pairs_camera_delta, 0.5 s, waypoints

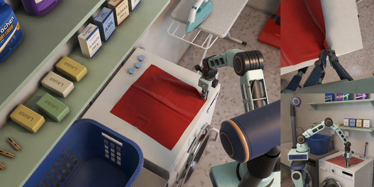R 349 11 1900, 4 55 83, 60 -68 42, 8. Camera 2478, -4 -55 -83

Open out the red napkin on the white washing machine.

position x=+14 y=-22 z=+2 rotation rx=+0.3 ry=+0.6 rz=-0.5 grip=+10
